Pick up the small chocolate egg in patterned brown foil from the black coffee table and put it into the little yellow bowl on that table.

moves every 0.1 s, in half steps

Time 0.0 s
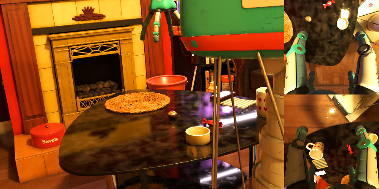C515 R603544498501600501408501540126t500427623i572500623m500572623r428500623e660500456 L516523502500600500591500459126t500573623i573500623m500427623r427500623e447466479

R499498498 L499498498t500499500i499500500m500501500r501500500
L502504512500502500500t500491500i491500500m500509500r509500500
L505518534t500488500i488500500m500512500r512500500
R500496500 L507536555500504500500t500489500i489500500m500511500r511500500
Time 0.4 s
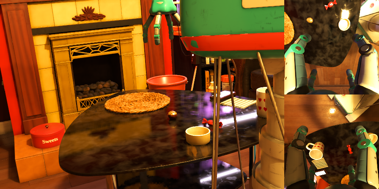C515 R603545498501600501408501540126t500427623i572500623m500572623r428500623e660500456 L517526507500600500591500458113t500563623i563500624m500437624r437500624e448470481

L509552570500506500500t500492500i489500500m500511500r511500500
L512562576500506500500t500494500i489500500m500511500r511500500
L511568574502506499500t500495500i489500500m500511500r511500500
L510570568503506501500t500495500i489500500m500511500r511500500
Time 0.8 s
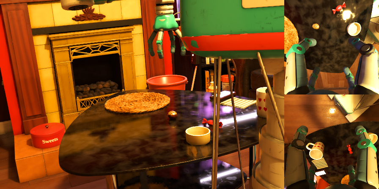C515 R603544498501600501408501540126t500427623i572500623m500572623r428500623e660500456 L519539521500600500589500455095t500556624i552500623m500448623r448500623e454485488

L509572563503506501500t500494500i489500500m500511500r511500500
L510578560502506499500t500492500i496500500m500504500r504500500
L507582558502504499500t500492500i495500500m500505500r505500500
L505584552502504499500t500491500i496500500m500504500r504500500
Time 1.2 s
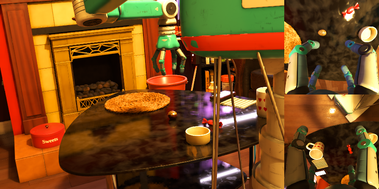C515 R603544498501600501408501540126t500427623i572500623m500572623r428500623e660500456 L521556534500600500587500451079t500548624i544500624m500456624r456500624e462497492

L504586548502506499500t500500499i494500499m500506499r506500499
L502590542500506500500t500487498i475500494m500525494r525500494
L504590537503506501500t500496499i495500499m500505499r505500499
L505584527503506501500t500484497i484500496m500516496r516500496
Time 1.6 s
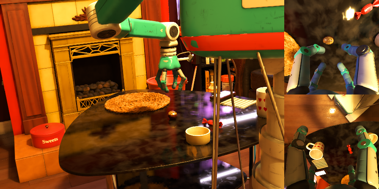C515 R603544498501600501408501540126t500427623i572500623m500572623r428500623e660500456 L522576544500600500585500447053t500538622i529500621m500471621r471500621e471507495

L505576518502506499500t500503501i512500502m500488502r488500502
L503560510502504499500t500504501i511500502m500489502r489500502
L499544503
L500524500500502500500
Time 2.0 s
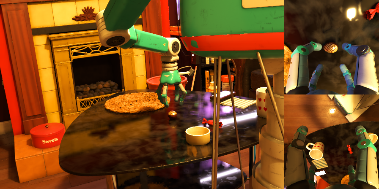C515 R603544498501600500408501540126t500427623i572500623m500572623r428500623e660500456 L522591546500600500583500445066t500540623i539500623m500461623r461500623e477513495

L499508498
hold
L499496498
hold
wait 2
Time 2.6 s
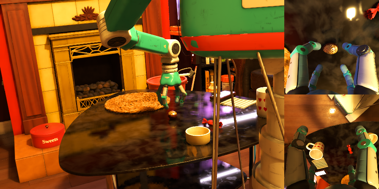C515 R603544498501600500408501540126t500427623i572500623m500572623r428500623e660500456 L522592546500600500583500444067t500541623i540500623m500460623r460500623e478513495

L499492498
hold
hold
hold
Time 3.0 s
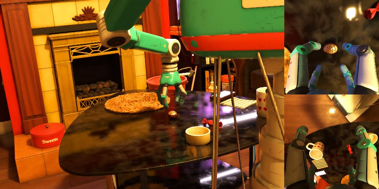C515 R603544498501600500408501540126t500427623i572500623m500572623r428500623e660500456 L522592546500600500583500444067t500541623i540500623m500460623r460500623e477513495

L496514500500498500500t500495500i495500500m500505500r505500500
L493530499
L495542498500498500500t500495500i495500500m500505500r505500500
L499544498502496499500t500495500i495500500m500505500r505500500e520528491
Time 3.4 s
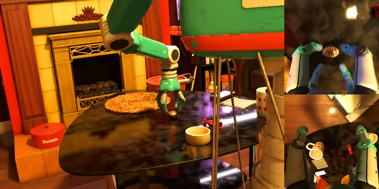C515 R603544498501600500408501540126t500427623i572500623m500572623r428500623e660500456 L521599546500600500584500446058t500536623i536500623m500464623r464500623e480516494

L501536497t500495500i495500500m500505500r505500500
L501524497t500495500i495500500m500505500r505500500
L500510500501498502500t500495500i495500500m500505500r505500500
Lt500495500i495500500m500505500r505500500
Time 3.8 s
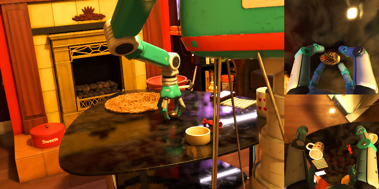C515 R603544498501600500408501540126t500427623i572500623m500572623r428500623e660500456 L522604546500600500585500447047t500529623i531500623m500470623r470500623e483519493

L500496500500500500500t500495500i495500500m500505500r505500500
Lt500495500i495500500m500505500r505500500
Lt500495500i495500500m500505500r505500500
Lt500495500i495500500m500505500r505500500
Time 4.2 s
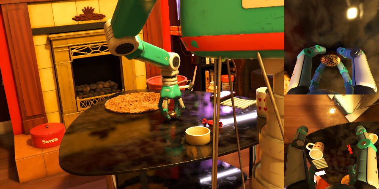C515 R603544498501600500408501540126t500427623i572500623m500572623r428500623e660500456 L522604546500600500585500447037t500525623i526500624m500474624r475500623e483519493

Lt500501500i499500500m500501500r505500500
Lt500501500r505500500
L499494498t500497499i496500499m500504499r502500499
L499484498t500491497i489500496m500511496r508500496
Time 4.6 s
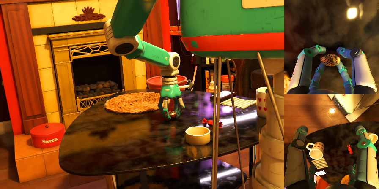C515 R603544498501600500408501540126t500427623i572500623m500572623r428500623e660500456 L522604546500600500585500447038t500525624i526500624m500474624r477500624e483519493

L501470497t500488496i484500494m500516494r513500494
L501452493
L504440482i485500494
L510436460m500515494r513500495
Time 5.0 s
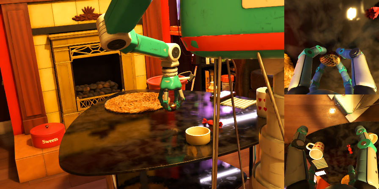C515 R603544498501600500408501540126t500427623i572500623m500572623r428500623e660500456 L522594544500600501585500447034t500523623i525500623m500475623r479500623e477515493

L517442436i484500494
L520454420t500489495i483500493m500516493r514500494
L523468412m500517493
L523478408e475506470
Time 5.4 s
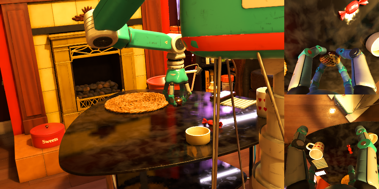C515 R603544498501600500408501540126t500427623i572500623m500572623r428500623e660500456 L526586529500600501585500447034t500523623i525500623m500475623r479500623e469512489

L524486407
L524492407
L526496406
L526500406
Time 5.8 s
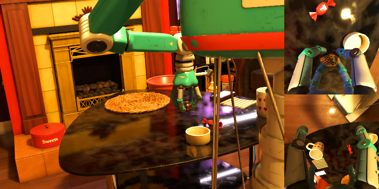C515 R603544498501600500408501540126t500427623i572500623m500572623r428500623e660500456 L532584509500600501585500447034t500523623i525500623m500475623r479500623e465515483

L525504409
L520510420
L517514436
L513518457
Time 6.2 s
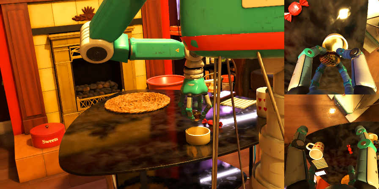C515 R603544498501600500408501540126t500427623i572500623m500572623r428500623e660500456 L537587491500600500585500447034t500523623i525500623m500475623r479500623e466521478

L508518473
L502512487
hold
hold
hold
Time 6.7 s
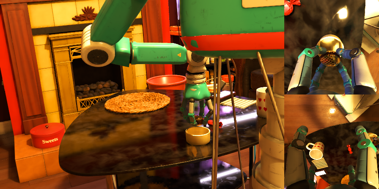C515 R603544498501600501408501540126t500427623i572500623m500572623r428500623e660500456 L537590488500600500585500447034t500523623i525500623m500475623r479500623e467523476

L497516504
L496536505
L496538502i483499493r513499495
L498526501
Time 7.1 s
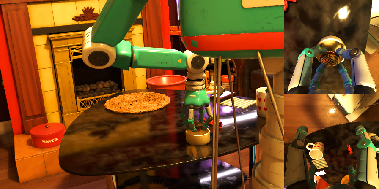C515 R603544498501600500408501540126t500427623i572500623m500572623r428500623e660500456 L537596489500600500585500447034t500523623i525500623m500475623r479500623e468524475

hold
L499500498
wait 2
L500498500t500491497i487499495m499513495r510499496
Lt500497499i495500499m500504499r503500499
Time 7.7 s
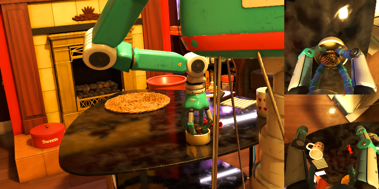C515 R603544498501600501408501540126t500427623i572500623m500572623r428500623e660500456 L537598489500600500585500447034t500523623i525500623m500476623r479500623e468525474

Lt500501500i501500500m500499500r499500500
L500492500t500502500i502500500m500498500r498500500
L498480501t500503500i503500500m500497500r497500500
L498464501t500503500i503500500m500497500r497500500
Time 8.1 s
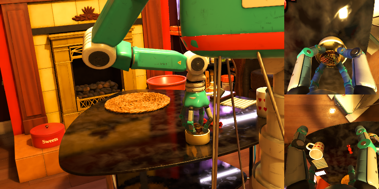C515 R603544498501600500408501540126t500427623i572500623m500572623r428500623e660500456 L537597489500600500585500447039t500526624i527500624m500473623r477500623e468524475

L500438500e488486507
L500416500i500500499m500499500r497500500
L499400498
L500394500r498500500
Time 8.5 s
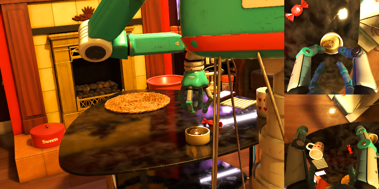C515 R603544498501600500408501540126t500427623i572500623m500572623r428500623e660500456 L537581490500600501585500447043t500528624i528500623m500471623r473500623e465520478

L500408500
L500430500r499500500
L499460498
hold
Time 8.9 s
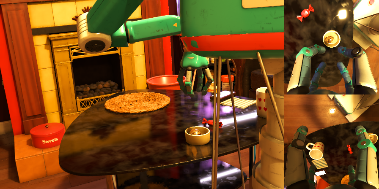C515 R603544498501600501408501540126t500427623i572500623m500572623r428500623e660500456 L537566490500600501585500447043t500528624i528500623m500471623r472500623e464514482

hold
hold
hold
hold
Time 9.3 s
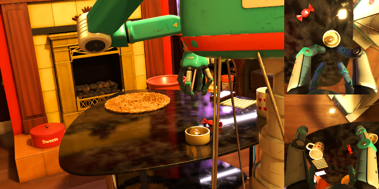C515 R603544498501600500408501540126t500427623i572500623m500572623r428500623e660500456 L537566490500600500585500447043t500528624i528500623m500471623r472500623e464514482

hold
hold
hold
hold
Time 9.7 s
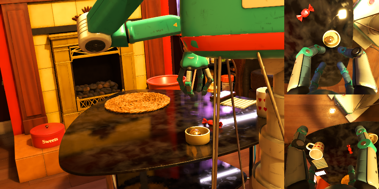C515 R603544498501600500408501540126t500427623i572500623m500572623r428500623e660500456 L537566490500600500585500447043t500528624i528500623m500471623r472500623e464514482

done
